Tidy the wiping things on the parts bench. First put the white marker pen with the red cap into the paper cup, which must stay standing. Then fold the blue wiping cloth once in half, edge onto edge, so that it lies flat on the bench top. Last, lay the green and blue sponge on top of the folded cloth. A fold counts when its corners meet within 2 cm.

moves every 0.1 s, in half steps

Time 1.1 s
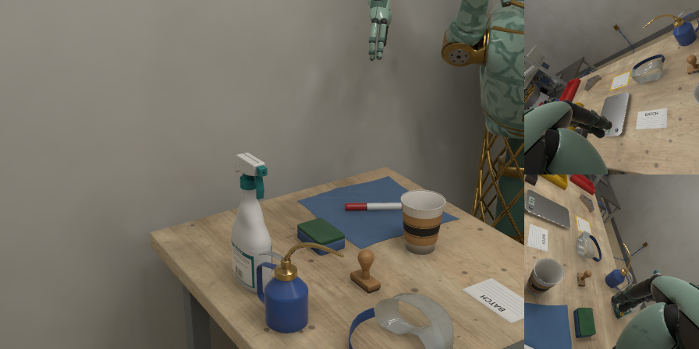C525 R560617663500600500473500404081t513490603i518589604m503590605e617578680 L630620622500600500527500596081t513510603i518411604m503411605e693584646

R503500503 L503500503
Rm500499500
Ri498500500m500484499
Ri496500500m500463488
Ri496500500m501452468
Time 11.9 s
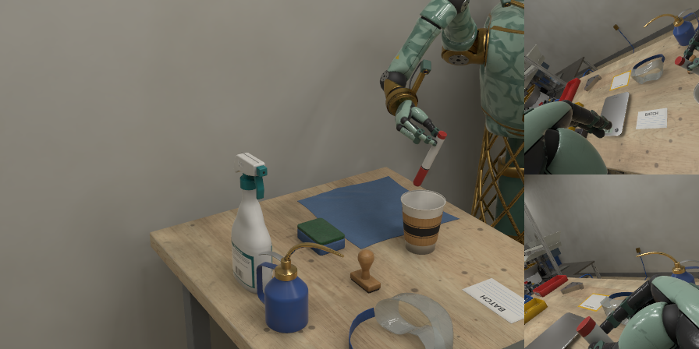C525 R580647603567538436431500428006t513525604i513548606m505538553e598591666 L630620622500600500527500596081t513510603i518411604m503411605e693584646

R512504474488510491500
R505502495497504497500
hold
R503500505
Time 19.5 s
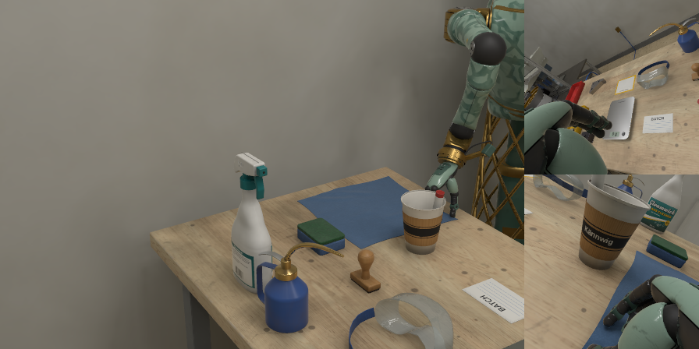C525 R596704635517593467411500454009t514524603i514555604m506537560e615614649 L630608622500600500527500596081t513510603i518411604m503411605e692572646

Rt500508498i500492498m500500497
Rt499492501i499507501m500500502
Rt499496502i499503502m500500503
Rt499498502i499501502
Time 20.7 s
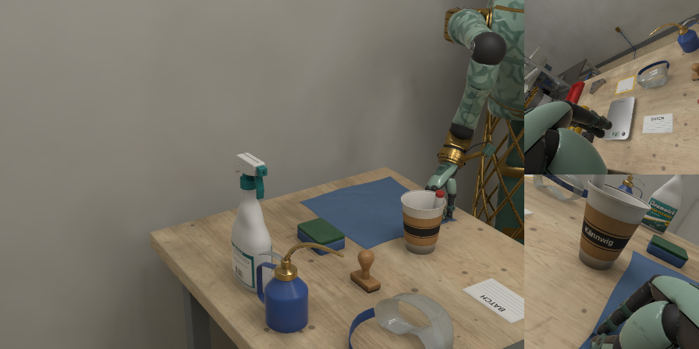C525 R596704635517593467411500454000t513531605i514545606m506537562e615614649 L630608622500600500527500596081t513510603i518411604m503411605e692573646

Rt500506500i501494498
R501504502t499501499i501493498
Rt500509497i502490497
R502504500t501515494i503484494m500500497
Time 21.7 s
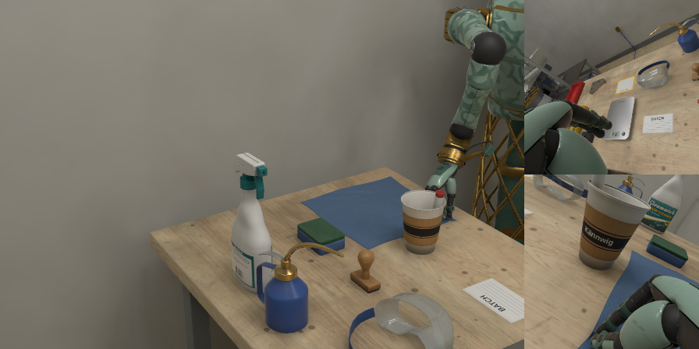C525 R596704635517593467411500454000t514533605i514544606m506537557e615614649 L630608622500600500527500596081t513510603i518411604m503411605e692573646

R497482505500496492500e468478503
R491464512498490483500m500500498e430460510
R480442522494484474500m500500498e412442522
R470430530490482467500e400432539
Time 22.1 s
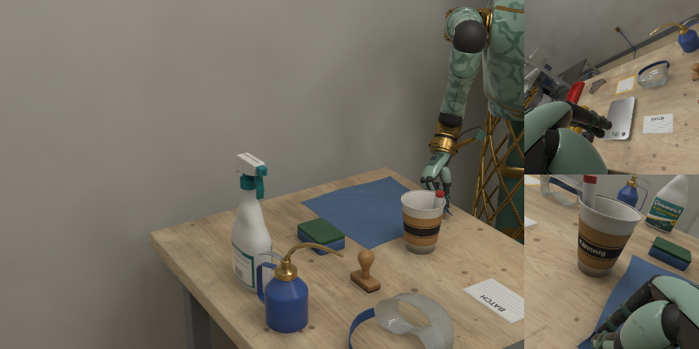C525 R594696637530589467415509448000t513533605i514545606m506537554e602606651 L630608622500600500527500596081t513510603i518411604m503411605e692573646

R462432544484482463500m500501498e385442558
R456438555480486464500
R454448563476492473500
R455458567473500485500
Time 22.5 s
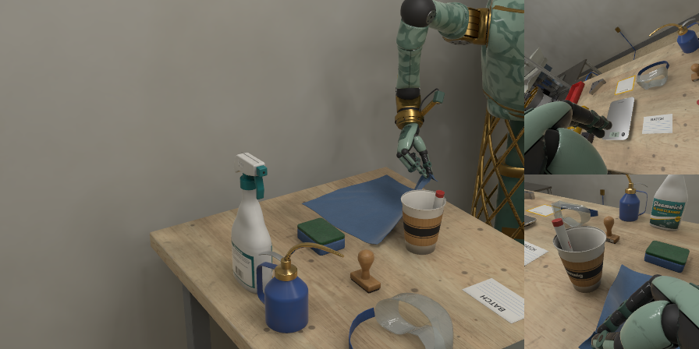C525 R585682648555573459425521437000t513533605i514545606m506538552e578597666 L629608622500600500527500596081t513510603i518411604m503411605e693572646

R458474570479506495500
R462494571489508503500
R472520565506506510500
R484540558519502515500
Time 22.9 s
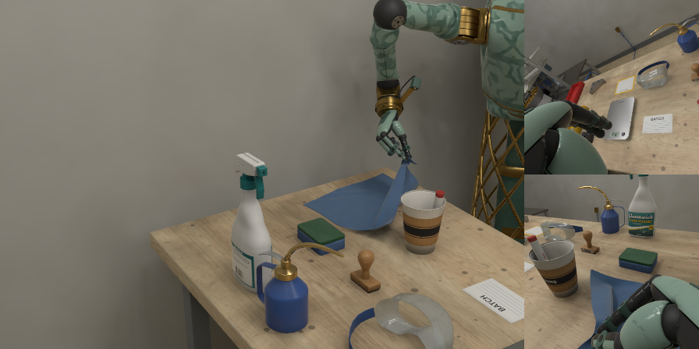C525 R576681663552570451422515439000t513533605i514545606m506538552e568601677 L630608622500600500527500596081t513510603i518411604m503411605e693573646

R490546551520504517500
R493544544518506519500
R499542539512508519500
R501540537509508521500
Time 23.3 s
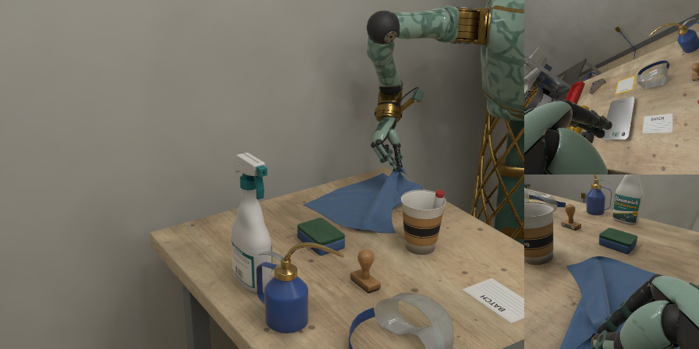C525 R574691672539582458418511445000t513533605i514545606m506538552e564610679 L630608622500600500527500596081t513510603i518411604m503411605e693573646

R501538537507508520500
R502536533508508518500
R501530529506506516500
R501522521505504514500
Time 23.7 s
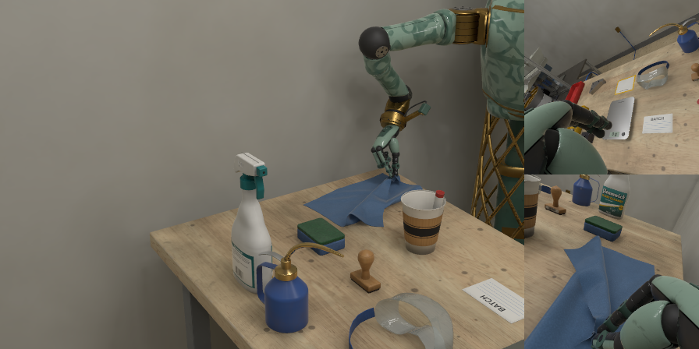C525 R573699680525589461414502450000t513533605i514545606m506538552e561620685 L630608622500600500527500596081t513510603i518411604m503411605e693573646

R502512511
hold
hold
hold
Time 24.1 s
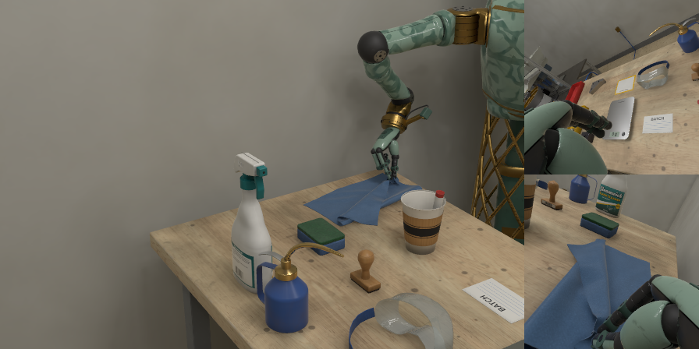C525 R572701681522590462413500451000t513533605i514545606m506538552e561622687 L630608622500600500527500596081t513510603i518411604m503411605e693573646

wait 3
R504500501
hold
hold
R503492503
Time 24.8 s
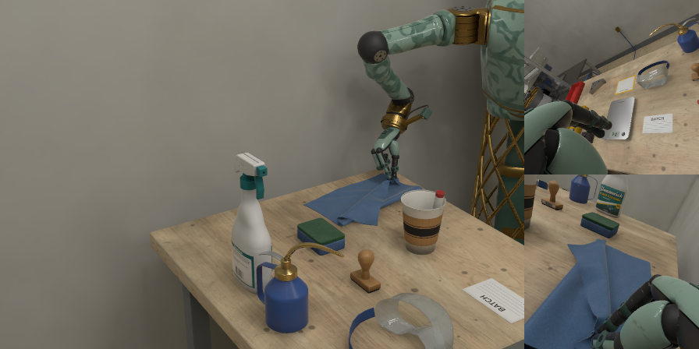C525 R572701681522590462413500450000t513533605i514545606m506538552e561622686 L630608622500600500527500596081t513510603i518411604m503411605e693573646

R503480505
R502470507
R502468509
R500482516
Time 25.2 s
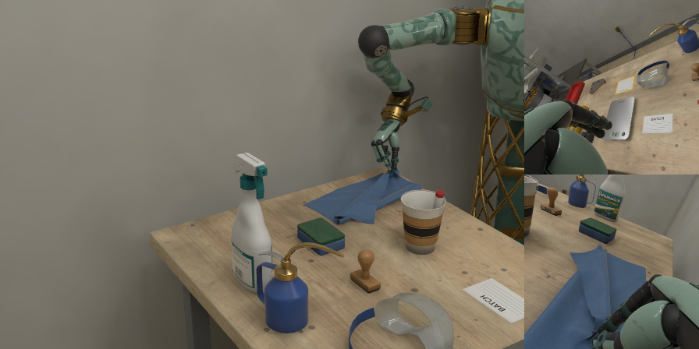C525 R572695682522590462413500450000t513533605i514545606m506538552e561618685 L630608622500600500527500596081t513510603i518411604m503411605e693573646

R495502521
R495518519
R496528516
R498526510
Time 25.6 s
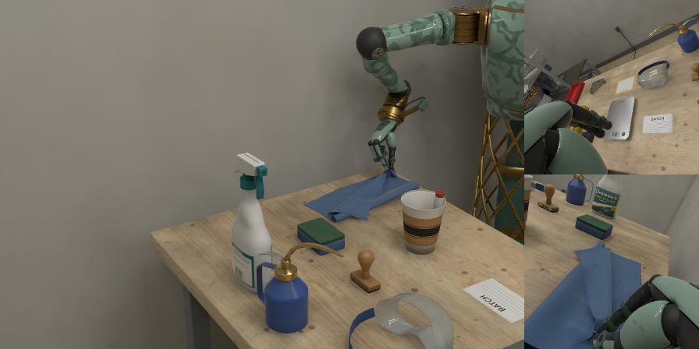C525 R571698686522590462413500450000t513533605i514545606m506538552e560621689 L630608622500600500527500596081t513510603i518411604m503411605e693573646

R501518506
R503510505
hold
hold
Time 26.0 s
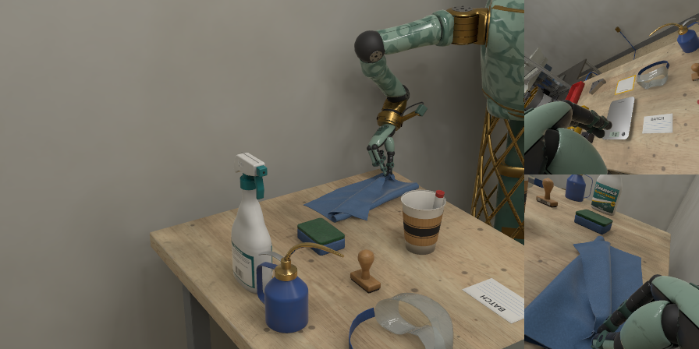C525 R571701686522590462413500451000t513533605i514545606m506538552e560623690 L630608622500600500527500596081t513510603i518411604m503411605e693573646

hold
hold
Rt501512495i502488495m500499502
Rt500498499i500502499m500498506
Rt500489499i499514500m500499506
